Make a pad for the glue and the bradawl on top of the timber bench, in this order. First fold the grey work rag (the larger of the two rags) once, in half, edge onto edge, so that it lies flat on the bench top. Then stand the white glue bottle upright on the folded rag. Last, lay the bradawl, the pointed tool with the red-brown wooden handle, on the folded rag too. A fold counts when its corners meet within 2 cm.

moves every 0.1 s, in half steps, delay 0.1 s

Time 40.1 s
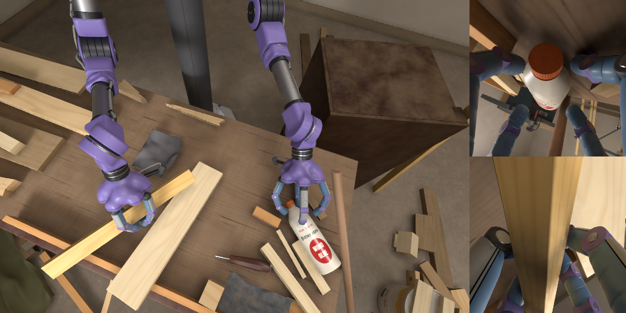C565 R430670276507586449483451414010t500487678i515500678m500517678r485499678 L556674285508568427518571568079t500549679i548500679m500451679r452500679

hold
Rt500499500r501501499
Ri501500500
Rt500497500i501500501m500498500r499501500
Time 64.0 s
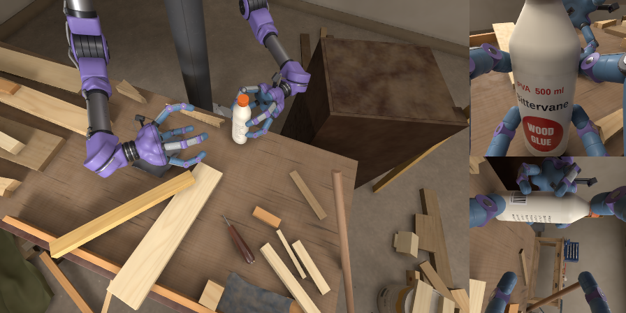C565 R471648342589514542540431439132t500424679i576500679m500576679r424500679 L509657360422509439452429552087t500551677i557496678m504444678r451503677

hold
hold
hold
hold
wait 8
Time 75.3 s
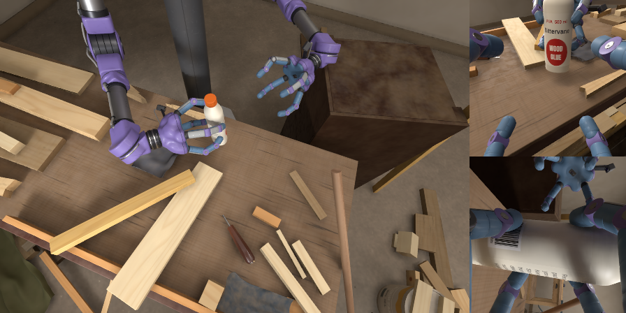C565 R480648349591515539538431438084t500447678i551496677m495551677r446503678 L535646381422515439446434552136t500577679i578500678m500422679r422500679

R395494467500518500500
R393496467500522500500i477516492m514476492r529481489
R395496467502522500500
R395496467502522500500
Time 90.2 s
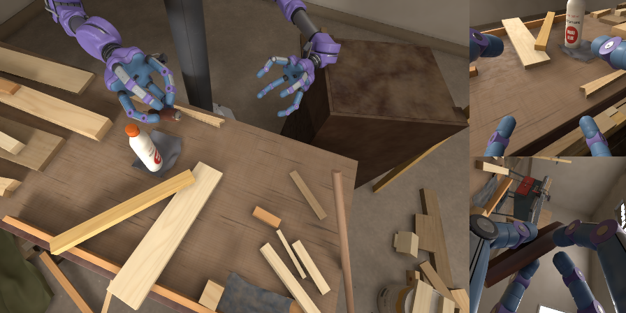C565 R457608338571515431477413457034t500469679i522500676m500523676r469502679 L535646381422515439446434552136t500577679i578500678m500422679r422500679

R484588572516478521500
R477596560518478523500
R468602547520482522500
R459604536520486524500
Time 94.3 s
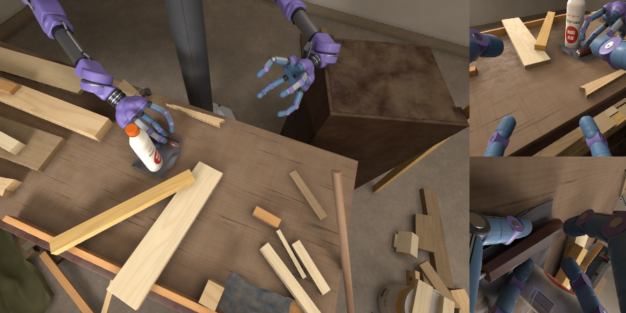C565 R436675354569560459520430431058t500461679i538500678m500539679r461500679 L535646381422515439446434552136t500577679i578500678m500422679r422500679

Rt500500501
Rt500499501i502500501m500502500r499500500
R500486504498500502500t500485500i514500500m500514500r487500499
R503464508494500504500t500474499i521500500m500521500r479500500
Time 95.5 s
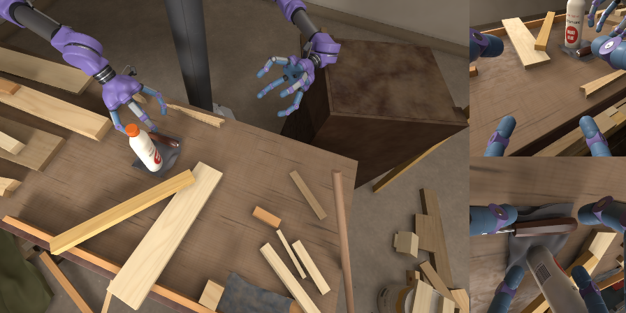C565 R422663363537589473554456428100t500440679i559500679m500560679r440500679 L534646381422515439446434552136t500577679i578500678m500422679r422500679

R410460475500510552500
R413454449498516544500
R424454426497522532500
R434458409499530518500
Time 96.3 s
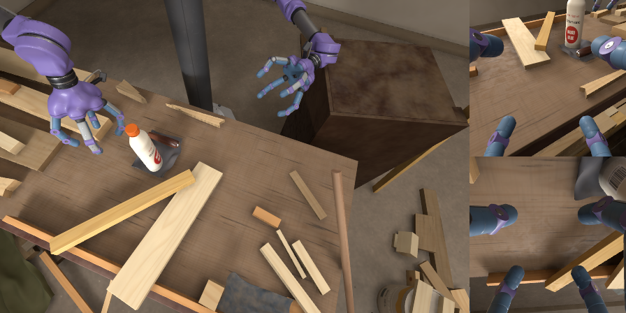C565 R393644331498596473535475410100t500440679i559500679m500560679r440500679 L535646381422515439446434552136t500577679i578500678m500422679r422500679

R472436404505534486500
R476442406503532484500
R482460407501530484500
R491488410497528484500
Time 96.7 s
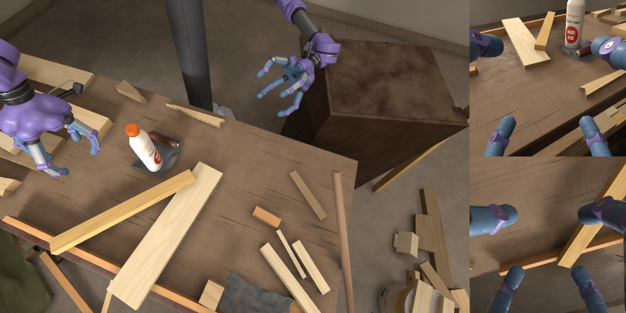C565 R388632309505597477507476403100t500440679i559500679m500560679r440500679 L534646381422515439446434552136t500577679i578500678m500422679r422500679

R501518420495528488500
R512538431495524492500
R525550440498522494500
R536556451498520496500
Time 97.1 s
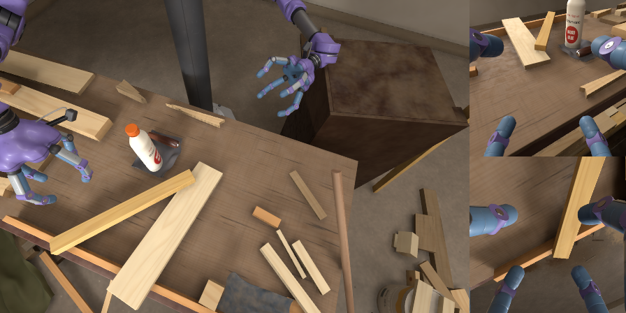C565 R390638296508597475491476403100t500440679i559500679m500560679r440500679 L534646381422515439446434552136t500577679i578500678m500422679r422500679

R549556460500516498500
R558552469502512498500
R566548476504510500500
R571544482506508500500
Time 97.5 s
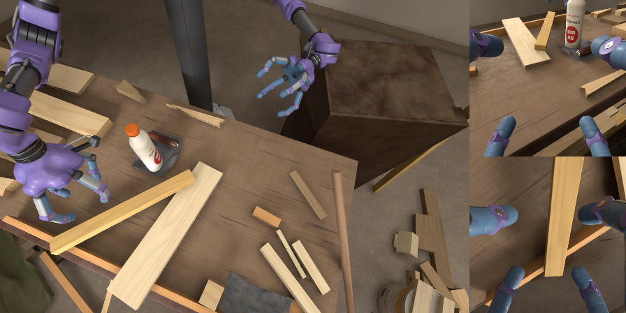C565 R402649289508597478481479404100t500440679i559500679m500560679r440500679 L534646381422515439446434552136t500577679i578500678m500422679r422500679

R575538488506506500500
R570532492504504502500
R560522497504502502500
R540514499
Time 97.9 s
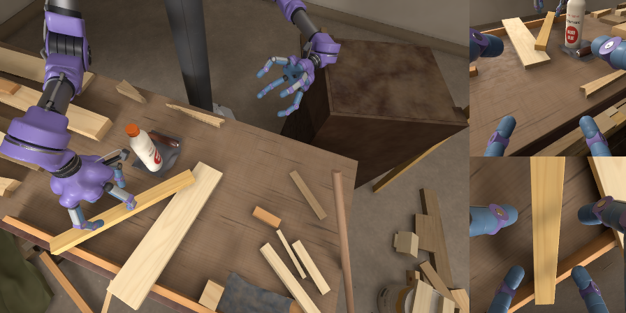C565 R416656287507598482478484404100t500440679i559500679m500560679r440500679 L535646381422515439446434552136t500577679i578500678m500422679r422500679

R518506501
hold
hold
hold
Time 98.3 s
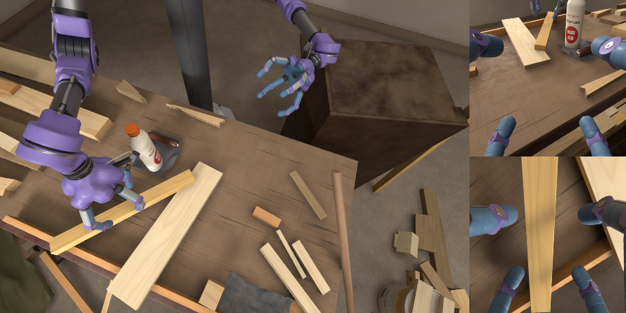C565 R419657287507598482478484404100t500440679i559500679m500560679r440500679 L535646381422515439446434552136t500577679i578500678m500422679r422500679

R500520502498500498500
R500540504496502496500
R500550506494504497500
R500546504494504497500
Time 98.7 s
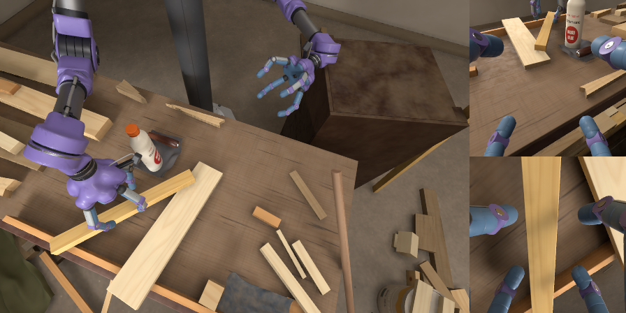C565 R419664288509597479476482405100t500440679i559500679m500560679r440500679 L535646381422515439446434552136t500577679i578500678m500422679r422500679

R500540504
R500534502
R500530500
R500526500
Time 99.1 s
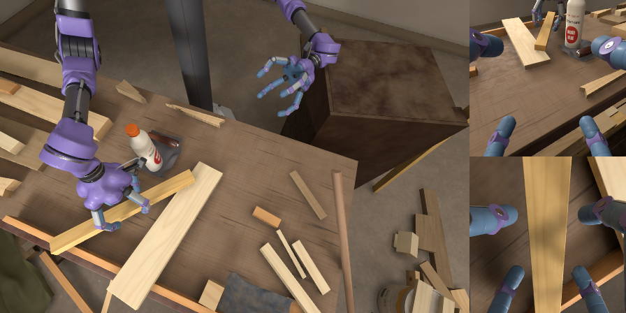C565 R419671288509597478475481405100t500440679i559500679m500560679r440500679 L535646381422515439446434552136t500577679i578500678m500422679r422500679

R498516500
hold
hold
Rt500505500i495500500m500495500r506500500
hold
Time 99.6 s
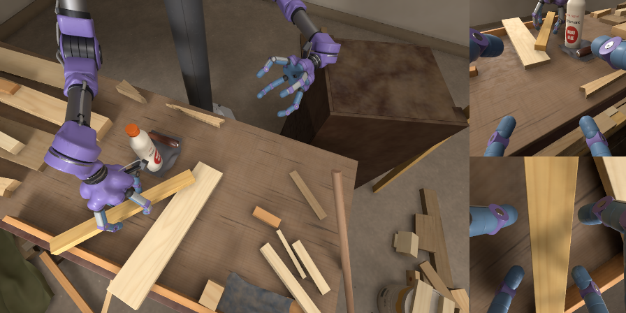C565 R419673288509597478475481405095t500443679i557500679m500558679r443500679 L535646381422515439446434552136t500577679i578500678m500422679r422500679

Rt500505500i495500500m500495500r506500500
Rt500505500i495500500m500495500r506500500
Rt500505500i495500500m500495500r506500500
Rt500505500i495500500m500495500r506500500
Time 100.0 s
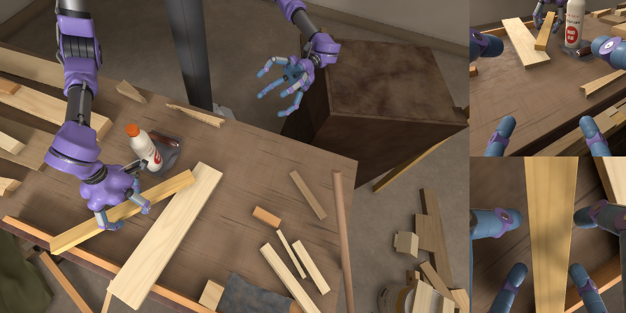C565 R419673288509597478475481405082t500450679i551500679m500552679r450500679 L535646381422515439446434552136t500577679i578500678m500422679r422500679

Rt500504500i495500500m500495500r506500500
Rt500504500i495500500m500495500r506500500
Rt500504500i495500500m500495500r506500500
Rt500504500i495500500m500494500r506500500
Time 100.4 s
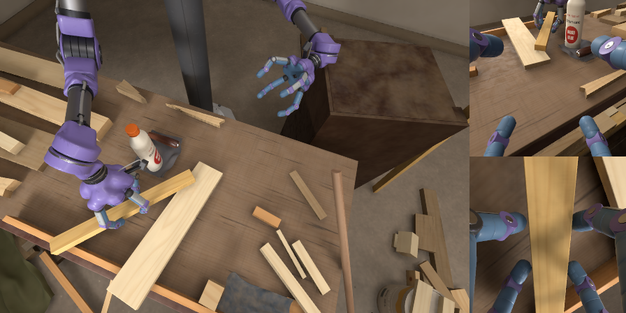C565 R419673288509597478475481405073t500454679i546500679m500547679r457500679 L535646381422515439446434552136t500577679i578500678m500422679r422500679

Rt500504500i499500500m500498500r506500500
Rt500504501i501500500m500500499r501500500
Rt500499500i499500500m500498499r502501499
Rt500504498i489499497m499489497r511501496
Rt500510495i481499493m499480493r519501492
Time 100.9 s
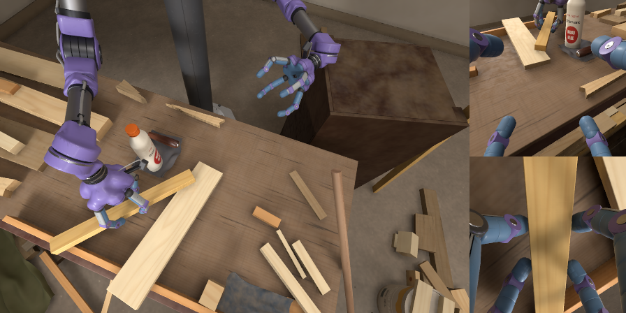C565 R419673288509597478475481405069t500457679i546501679m501546679r459499679 L535646381422515439446434552136t500577679i578500678m500422679r422500679

Rt500515494i477499491m499476491r524501490
Ri480497492m497479492r521504491
Ri483494494m494483494r518507493
Rt500513495i485491494m491485494r517509493
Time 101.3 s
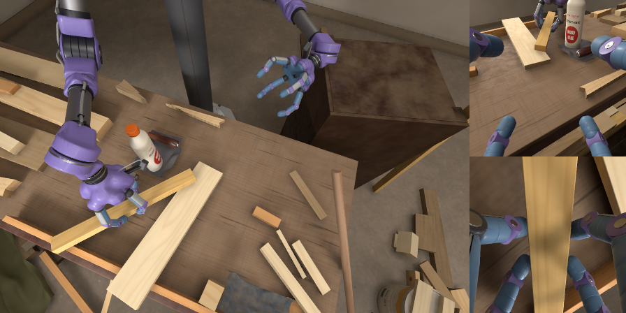C565 R419673288509597478475481405058t500460677i538505677m505538677r465495677 L535646381422515439446434552136t500577679i578500678m500422679r422500679

Ri485490494
Ri485489494m490485494r517510493
hold
R502490500i485487494m489485494r517511493
R502474498
R504458496i485485494m488485494r517512493
R503450492
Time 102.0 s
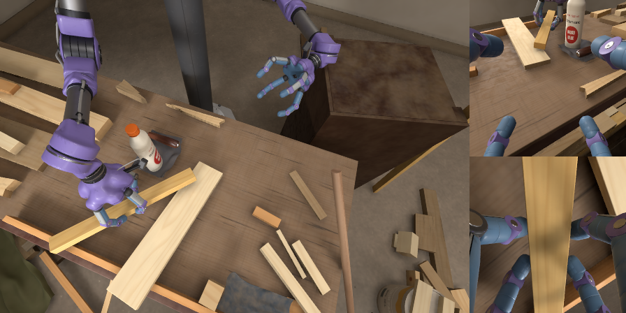C565 R419668287509597478475481405058t500460678i538504677m505538677r464495677 L535646381422515439446434552136t500577679i578500678m500422679r422500679

R507450487i485484494m486485494r518513492
R509450485500500500500
R507462489
R503480494m485485494r518514492
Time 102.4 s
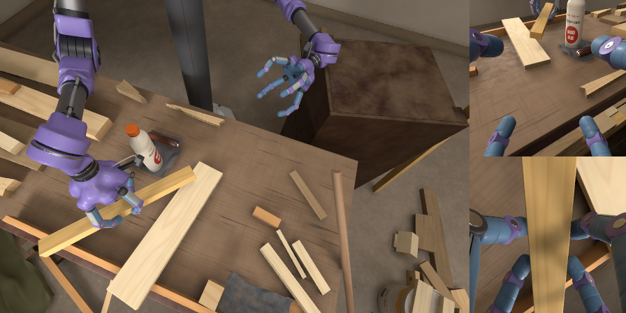C565 R421659285509597478475481405059t500460678i538504677m505538677r464495677 L535646381422515439446434552136t500577679i578500678m500422679r422500679

hold
Rm484485494r518515492
hold
R504498498
R527498486498498498500
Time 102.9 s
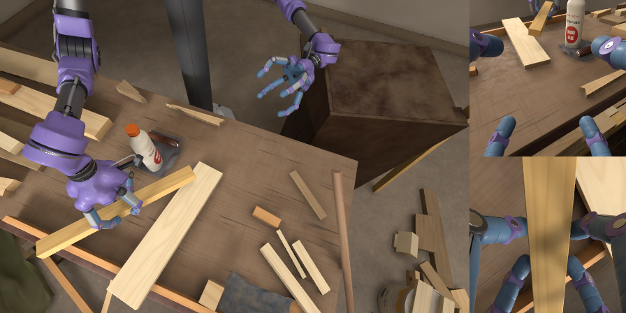C565 R421658285509597478475481405059t500460678i538504677m504538677r464496678 L535646381422515439446434552136t500577679i578500678m500422679r422500679

R556494473496494496500
R581492461494492495500m484484493r519516492
R591492456492492497500
R597492456492492497500
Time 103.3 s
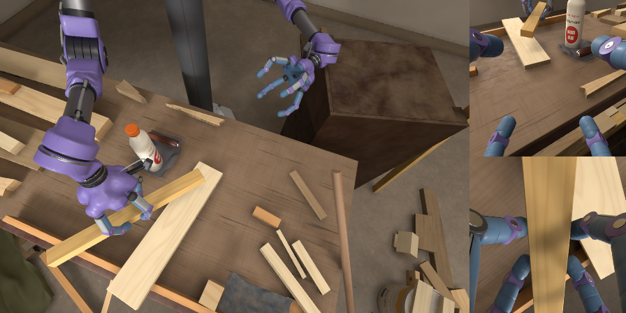C565 R434658278513596476478479405059t500460678i538504677m504538677r464496678 L534646381422515439446434552136t500577679i578500678m500422679r422500679

R597490458492492495500
R597494460492492495500
R596498466492492495500
R596500472492494495500
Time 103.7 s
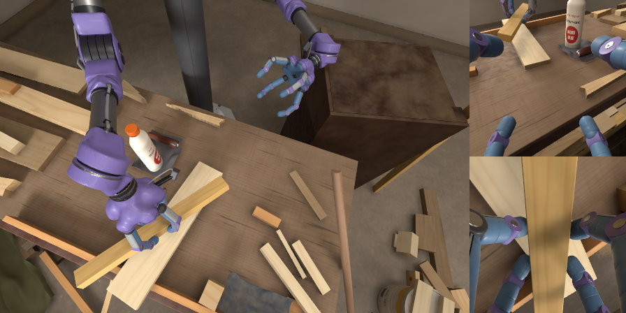C565 R454657269518594472483475405059t500460678i538504677m504538677r464496678 L534646381422515439446434552136t500577679i578500678m500422679r422500679

R594500474492494495500
R596502474492494497500
R594502474492494497500
R587504479494494497500
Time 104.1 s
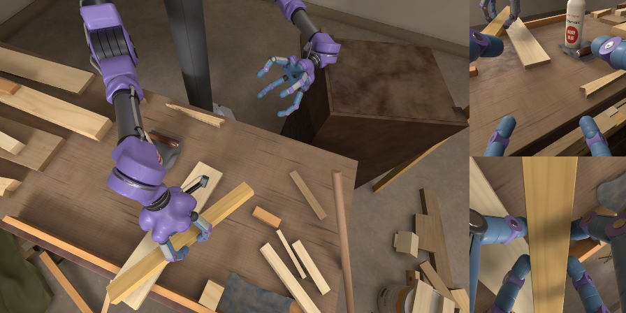C565 R474658264522592469487471405059t500460678i538504677m504538677r464496678 L534646381422515439446434552136t500577679i578500678m500422679r422500679

R573508484494494497500
R553514488494494497500
R536520493494496497500
R524522496496496496500t501514494r519516491
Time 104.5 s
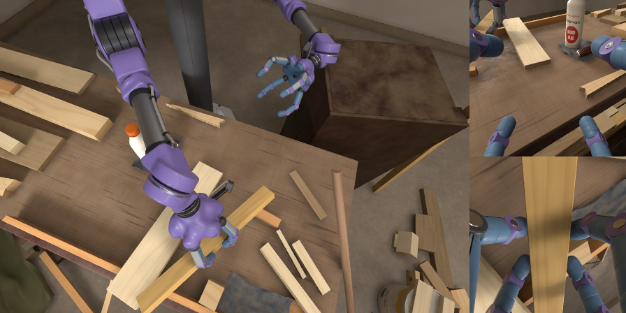C565 R488660260525591466490468406059t500460678i538504677m504538677r464496678 L535646381422515439446434552136t500577679i578500678m500422679r422500679

R518520497496496496500
R510510497
R502502500
hold
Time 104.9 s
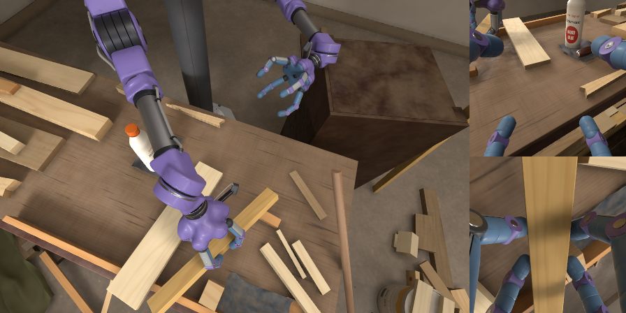C565 R492663260527590465492466406059t500460678i538504677m504538677r464496678 L535646381422515439446434552136t500577679i578500678m500422679r422500679

hold
hold
R498504498
R496506496498500498500
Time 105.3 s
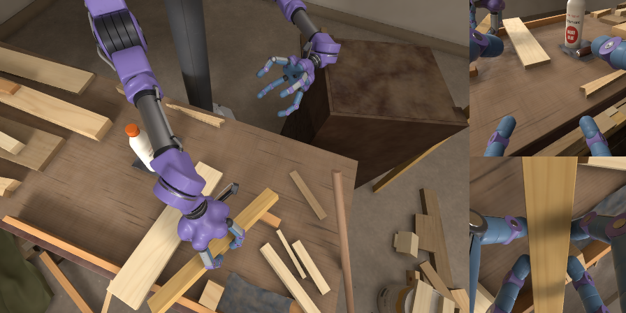C565 R491664260527590465492466406059t500460678i538504677m504538677r464496678 L535646381422515439446434552136t500577679i578500678m500422679r422500679

R494508495
R496508494
R496508494498500500500
R496508496
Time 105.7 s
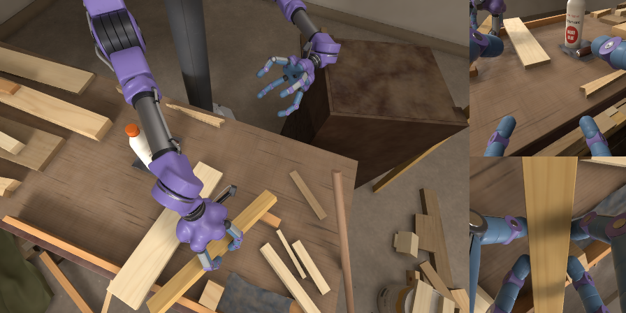C565 R490666258528589464491465407059t500460678i538504677m504538677r464496678 L535646381422515439446434552136t500577679i578500678m500422679r422500679

R496508496498502498500
R498508496
R498510498
R498508498
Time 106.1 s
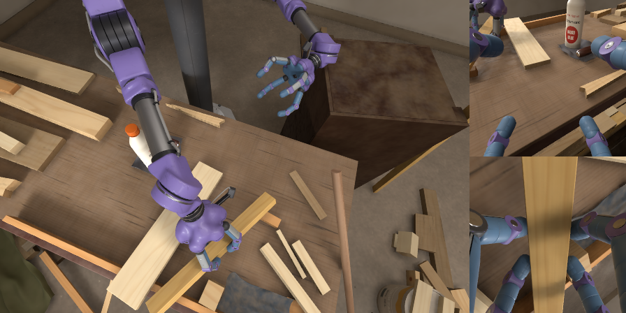C565 R490668258528588463490464407059t500460678i538504677m504538677r464496678 L535646381422515439446434552136t500577679i578500678m500422679r422500679

R498508498
R500506500
R500508502
R500506500
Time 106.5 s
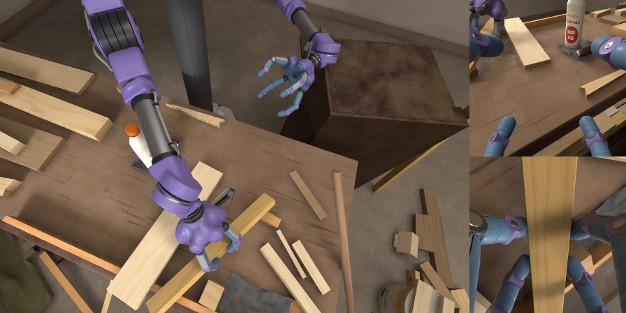C565 R489670258528588463490464407059t500460678i538504677m504538677r464496678 L535646381422515439446434552136t500577679i578500678m500422679r422500679

R500504500
R500504500
R500504500
R500504500
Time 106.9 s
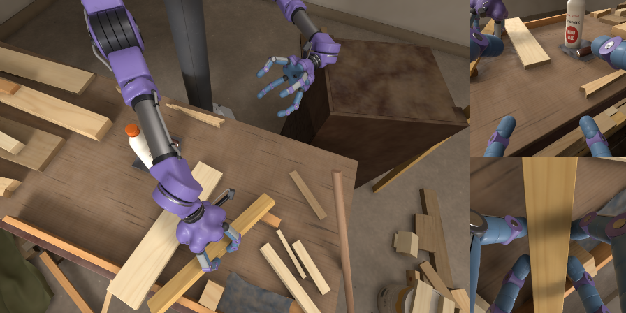C565 R489671258528588463490464407059t500460678i538504677m504538677r464496678 L535646381422515439446434552136t500577679i578500678m500422679r422500679

R500504500
R500504500
R500504500
R500506500
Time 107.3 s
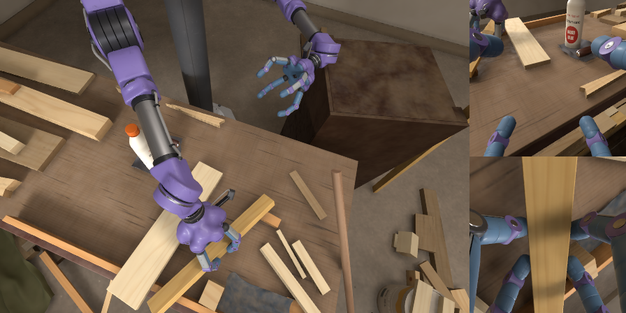C565 R489672258528588462490464407059t500460678i538504677m504538677r464496678 L535646381422515439446434552136t500577679i578500678m500422679r422500679

R500508500
R500498500
hold
hold
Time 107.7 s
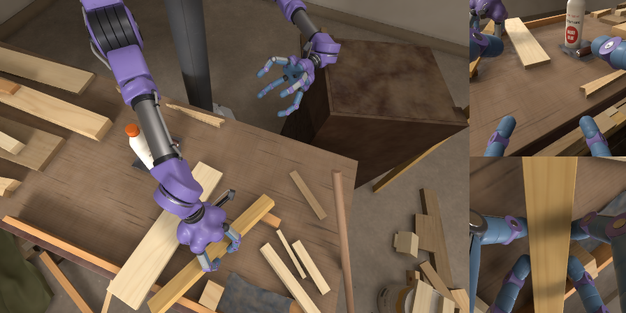C565 R489672258528588463490464407059t500460677i538504677m504538677r464496678 L535646381422515439446434552136t500577679i578500678m500422679r422500679

hold
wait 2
R500502500t501512495i487485495m485486494r515514493
R500504500498500500500t501509497i491487497m487490496r511512495
Rt501506498i494489498m489493498r508511497
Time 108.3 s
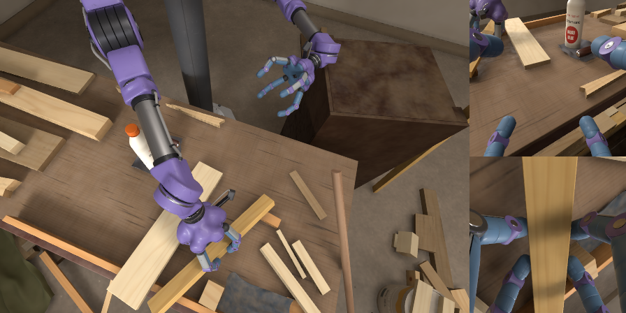C565 R490672257528588462490463408059t500460677i539504677m504539677r464496678 L535646381422515439446434552136t500577679i578500678m500422679r422500679

Rt501505499i496490499m490495499r506510498
R500506500t500503499i498491499m491497499r505509498
Ri498491499r504508499
Rt500502499i498492499m492497499r503508499
